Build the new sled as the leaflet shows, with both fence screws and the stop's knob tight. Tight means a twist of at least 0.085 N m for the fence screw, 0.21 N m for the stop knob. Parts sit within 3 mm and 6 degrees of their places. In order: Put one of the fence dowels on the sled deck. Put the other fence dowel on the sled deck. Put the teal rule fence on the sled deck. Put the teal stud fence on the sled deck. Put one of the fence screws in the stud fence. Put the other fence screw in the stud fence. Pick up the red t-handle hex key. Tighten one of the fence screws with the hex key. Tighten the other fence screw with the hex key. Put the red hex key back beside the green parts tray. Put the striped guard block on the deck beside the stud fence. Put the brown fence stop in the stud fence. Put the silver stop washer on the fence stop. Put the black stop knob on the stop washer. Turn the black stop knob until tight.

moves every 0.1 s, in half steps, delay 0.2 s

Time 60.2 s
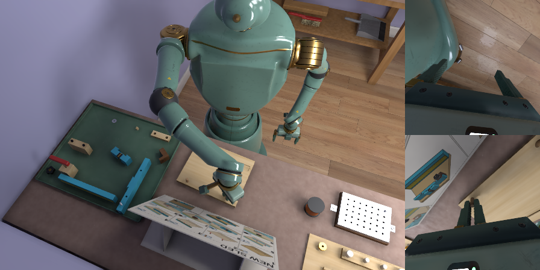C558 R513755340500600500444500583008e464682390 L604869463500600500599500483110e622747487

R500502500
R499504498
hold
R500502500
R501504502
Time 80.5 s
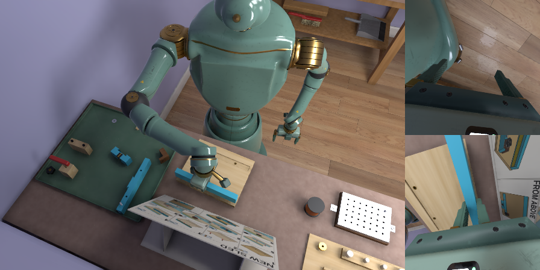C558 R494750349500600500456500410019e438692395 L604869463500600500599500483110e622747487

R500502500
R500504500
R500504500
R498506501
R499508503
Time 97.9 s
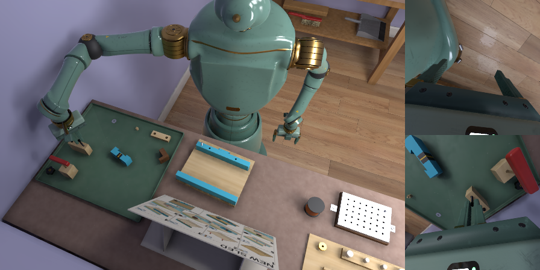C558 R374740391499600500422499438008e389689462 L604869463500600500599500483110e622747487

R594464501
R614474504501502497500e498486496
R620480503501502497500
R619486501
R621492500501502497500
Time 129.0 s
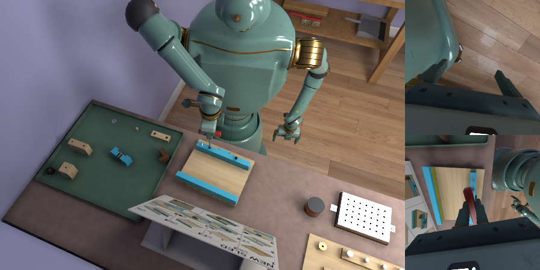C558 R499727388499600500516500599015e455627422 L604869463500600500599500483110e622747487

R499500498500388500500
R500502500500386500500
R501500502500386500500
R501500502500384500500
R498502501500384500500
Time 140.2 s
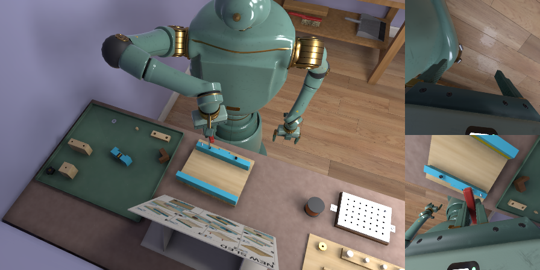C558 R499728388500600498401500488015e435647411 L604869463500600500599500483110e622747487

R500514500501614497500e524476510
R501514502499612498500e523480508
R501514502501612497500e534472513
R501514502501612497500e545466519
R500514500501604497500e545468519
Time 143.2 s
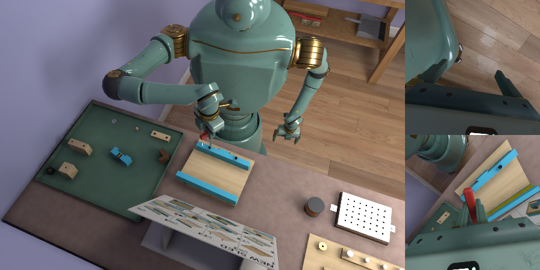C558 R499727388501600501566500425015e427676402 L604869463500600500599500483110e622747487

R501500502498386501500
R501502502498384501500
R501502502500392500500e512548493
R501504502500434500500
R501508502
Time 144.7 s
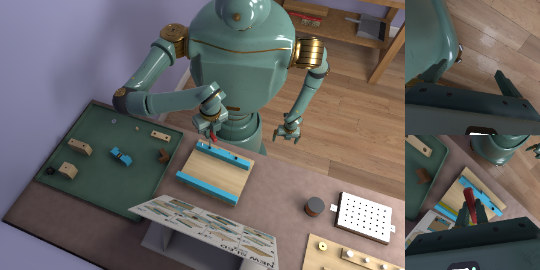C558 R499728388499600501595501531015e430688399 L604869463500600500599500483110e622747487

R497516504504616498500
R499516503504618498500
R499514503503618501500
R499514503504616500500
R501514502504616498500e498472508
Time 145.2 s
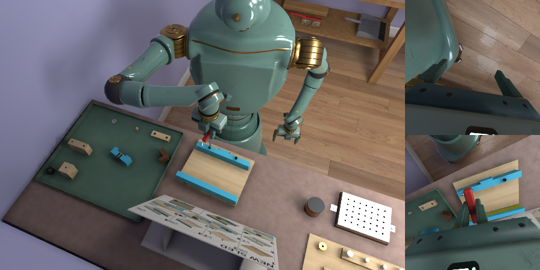C558 R499728388501600500572500430015e428676402 L604869463500600500599500483110e622747487

R501514502502618499500e499472507
R502514504502616499500e501460511
R502514504502616499500e508458510
R503514501501616497500
R503514501503616496500
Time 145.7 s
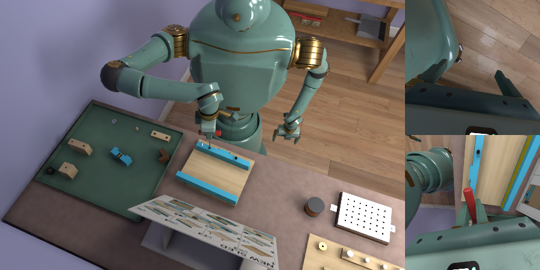C558 R499728388501600499482499402015e428666404 L604869463500600500599500483110e622747487

R503514501503616496500
R501514502501618497500
R501514502501618497500
R501516502503616496500
R500514500503616496500
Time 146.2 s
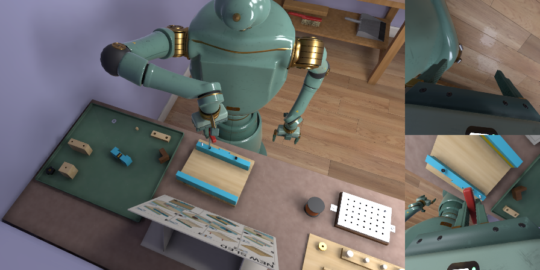C558 R499728388500600498404499471015e432653408 L604869463500600500599500483110e622747487

R501514502503618496500
R501514502501618497500
R501514502502616499500
R500514500501616497500
R500512500501610497500
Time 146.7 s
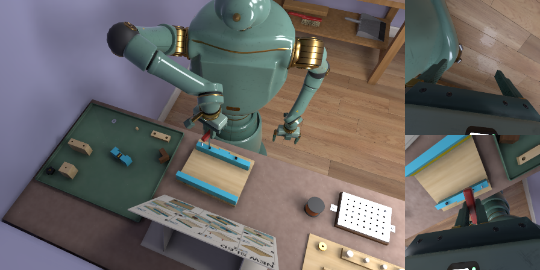C558 R499728388499600498430501571015e441639414 L604869463500600500599500483110e622747487

R499508498501570497500
R499504498
R499500498
R499498498500494500500
R500498500500454500500
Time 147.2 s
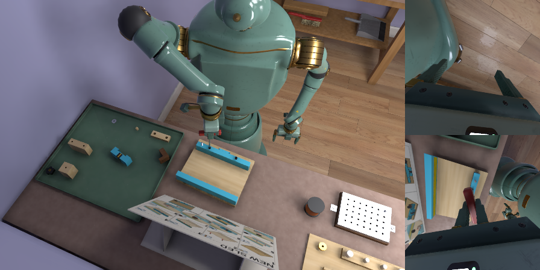C558 R499728388499600500495500600015e449632419 L604869463500600500599500483110e622747487

R501498502500410500500
R498500501499388498500
R498500501499386498500
R500500500500386500500
R501500502501384502500
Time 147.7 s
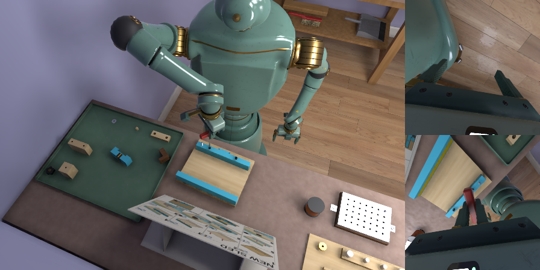C558 R499728388500600499432501573015e439641413 L604868463500600500599500483110e622747487

R500500500500384500500
R500500500500386500500
R498500501500386500500
R498500501500384500500
R498500501500384500500
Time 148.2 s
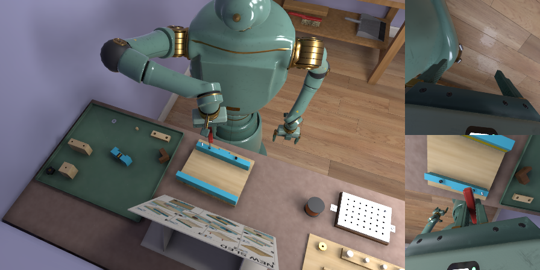C558 R499728388501600499404501472015e431655408 L604868463500600500599500483110e622747487

R500500500500386500500
R500502500500386500500
R500502500498384501500
R500500500498384501500
R500500500500386500500
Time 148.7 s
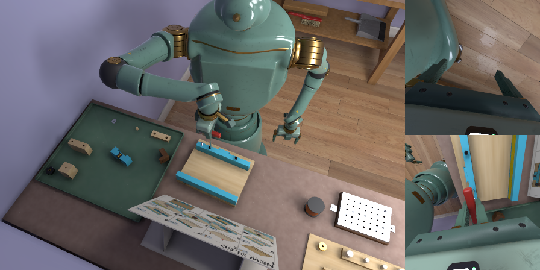C558 R499728388502600501483501401015e427669404 L604869463500600500599500483110e622747487

R500500500500386500500
R500500500500384500500e507552487
R502500499500384500500
R502500499500386500500
R500500500498386501500
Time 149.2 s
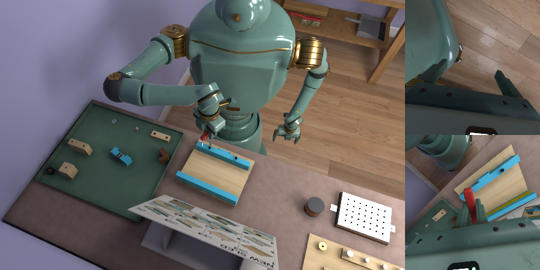C558 R499728388501600502574501433015e428679401 L604868463500600500599500483110e622747487

R500500500498384501500e511548492
R500500500500384500500
R500502500500394500500e505528497
R501504502500436500500
R502508504500478500500
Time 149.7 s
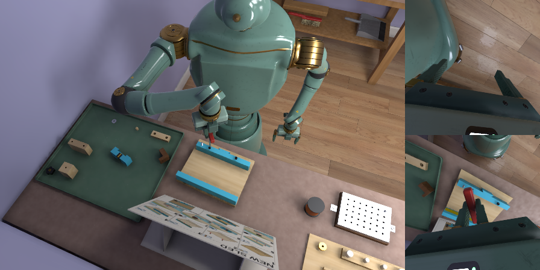C558 R499728388499600501593500537015e430692399 L604869463500600500599500483110e622747487

R501510502
R501512502
R500514500
hold
hold
R501506502
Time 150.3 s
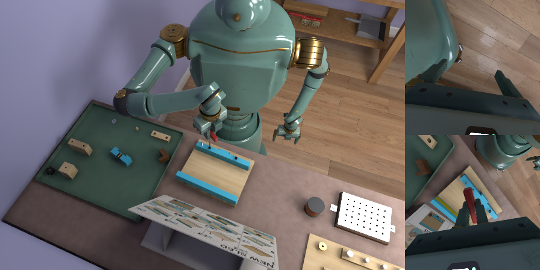C558 R499728388499600500578501562015e431693399 L604869463500600500599500483110e622747487

R501500502
R501498502
hold
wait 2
R499496503
R499492503499500498500
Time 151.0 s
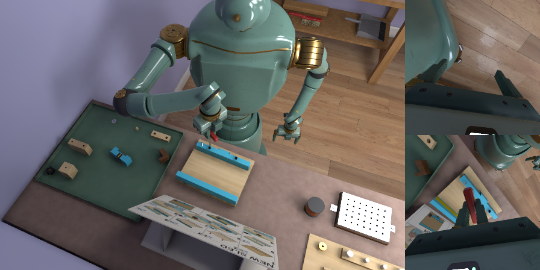C558 R499728388499600501579500562015e431693399 L604869463500600500599500483110e622747487

R498498501
R499506498500504500500
R499508498500524500500
R499506498500546500500
R499504498500556500500
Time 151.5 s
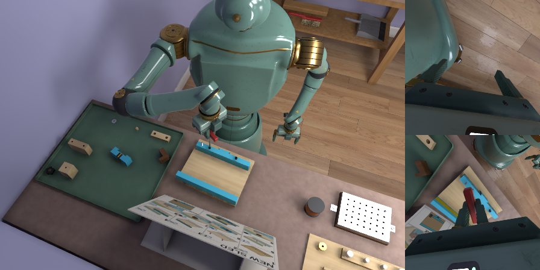C558 R499728388500600501581500559015e430693399 L604869463500600500599500483110e622747487

R500504500500558500500
R501504502500558500500
R499504503500558500500e499484503
R497504504500558500500
R496504502500558500500
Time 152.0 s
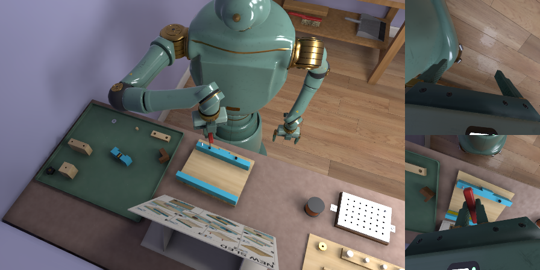C558 R499728388500600500599500510015e429687400 L604869463500600500599500483110e622747487

R496504500503558501500
R496504497503558501500
R499504498501558502500
R501504502499554503500
R501504502499534503500
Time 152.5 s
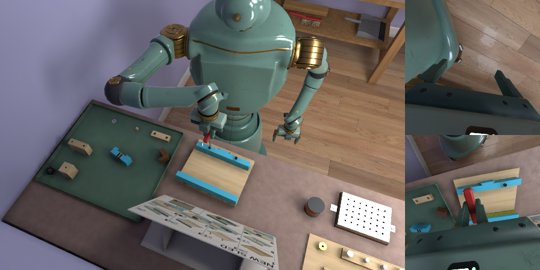C558 R498728388501600501590499456015e427681401 L604869463500600500599500483110e622747487

R498504501500512500500
R498504501
hold
R500504500501508502500
R500504500501550502500
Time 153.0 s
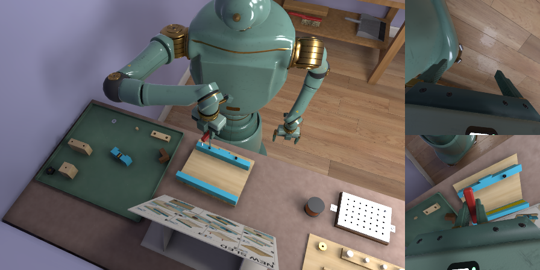C558 R498728388501600500579499439015e427678402 L604869463500600500599500483110e622747487

R498506501500594500500e501470506
R499506503500612500500
R501506502500614500500
R501506502503616501500
R499506503502616499500
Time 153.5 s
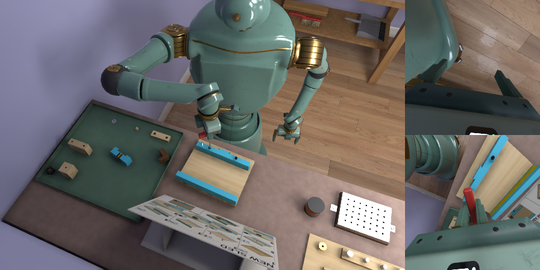C558 R498728388500600499521499402015e427671403 L604869463500600500599500483110e622747487

R500506504500616500500
R500506504500616500500
R499506503502616499500
R501506502502616499500
R501506502502616499500e521460514
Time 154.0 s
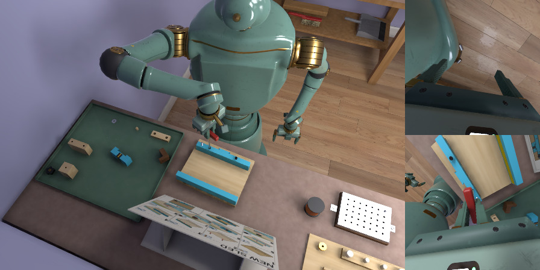C558 R498728388500600499422499437015e430657407 L604869463500600500599500483110e622747487

R502506504502616499500
R502506504502616499500
R501506502500616500500
R501502502501616502500
R500500500503616501500
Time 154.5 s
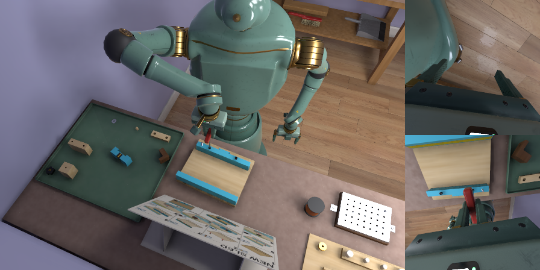C558 R499729388500600500409501541015e436645412 L604869463500600500599500483110e622747487

R500500500500480500500
hold
hold
hold
hold
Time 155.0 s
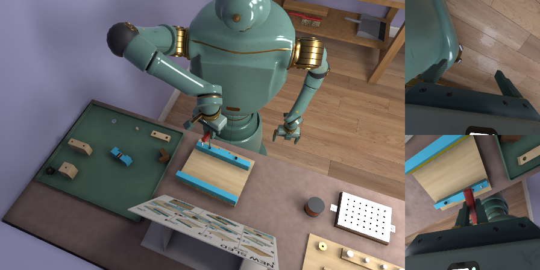C558 R499729388501600500421500562015e439641413 L604868463500600500599500483110e622747487

R500500500498514501500
R500500500498524501500
R500500500500518500500
hold
hold
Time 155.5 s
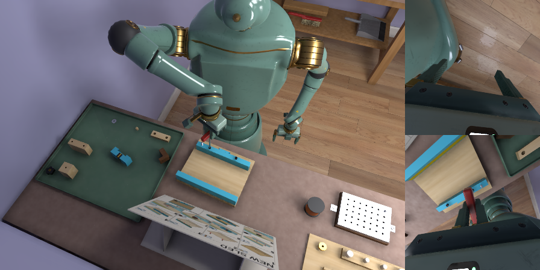C558 R499729388500600499429500570015e441639414 L604869463500600500599500483110e622747487

hold
R500500500498512501500
R500500500498524501500
R500500500500518500500
hold
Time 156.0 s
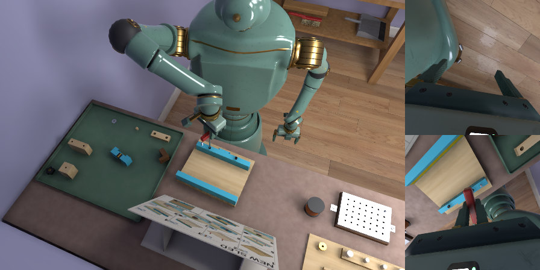C558 R499729388500600499434500575015e441639414 L604869463500600500599500483110e622747487

hold
hold
R498500501498514501500
R498500501498526501500
R498500501500518500500
hold
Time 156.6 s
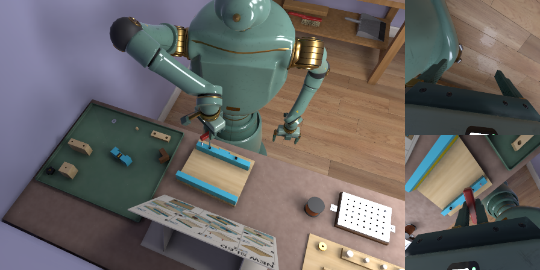C558 R499729388500600499444501583015e443636416 L604869463500600500599500483110e622747487

hold
R501500502499488503500
R501500502499472503500
R498500501500464500500
R498496501502466499500
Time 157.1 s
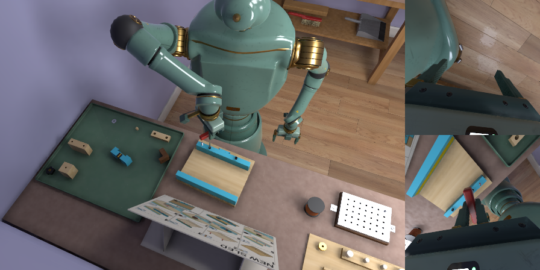C558 R499729388500600499445501583015e443637416 L604869463500600500599500483110e622747487

R500482500502478499500
R500468500501488502500e489502504
R504470498501474502500e483516493
R509482495500450500500
R512490493500432500500
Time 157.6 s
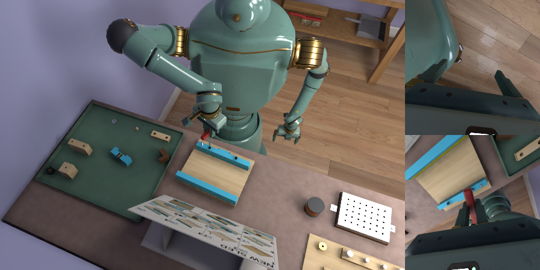C558 R499725388500600500426500567015e439639415 L604869463500600500599500483110e622747487

R512492493500420500500
R513494495500416500500
R515494494500416500500
R515496494500414500500
R515496494500414500500
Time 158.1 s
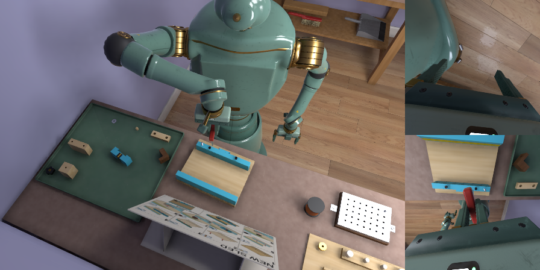C558 R502722386500600500400500508015e436647410 L604869463500600500599500483110e622747487

R515498494500414500500
R515498494500416500500
R513498495500416500500
R514498497500414500500
R514498497500414500500
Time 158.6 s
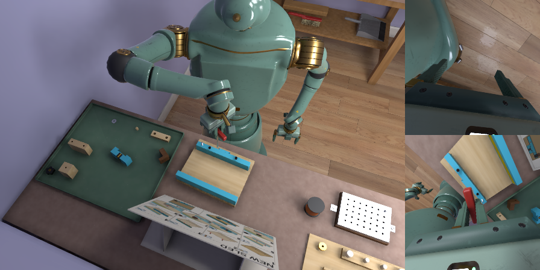C558 R506721384500600500433500426015e437659402 L604869463500600500599500483110e622747487

R513498495499416498500
R512500493499416498500
R512500493498414501500
R515500494498414501500
R515500494500414500500
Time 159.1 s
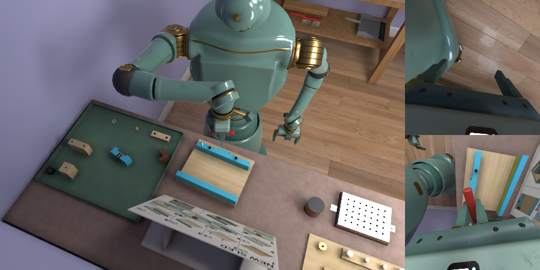C558 R510721383501600500501500400015e438668399 L604869463500600500599500483110e622747487

R514500492500416500500
R514500492500416500500
R515500494500414500500
R516502496500414500500
R515502494499416498500e524544489
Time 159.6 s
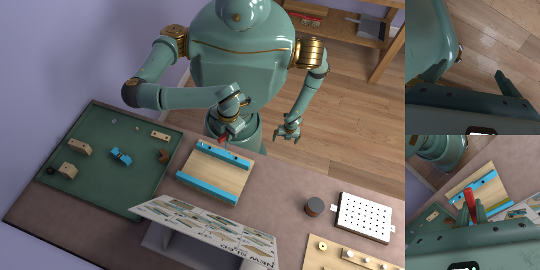C558 R514721381500600501574500433015e443677394 L604869463500600500599500483110e622747487

R512502493499416498500e520546491
R512502493498414501500e519526494
R513500495498414501500e520510496
R515500494500414500500e514504497
R514500492500416500500e514502497
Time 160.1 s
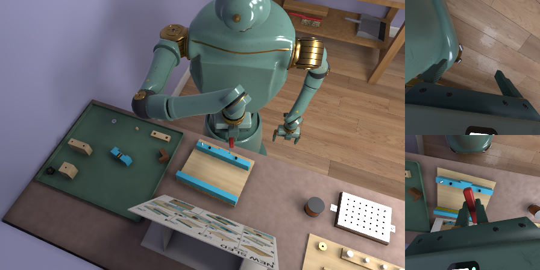C558 R517721379500600501600500509015e449687392 L604869463500600500599500483110e622747487

R514500492500416500500e514502497
R515502494499414498500e517504498
R513504495499416498500e512504498
R513506495500424500500e511500499
R509508495500442500500e511506499
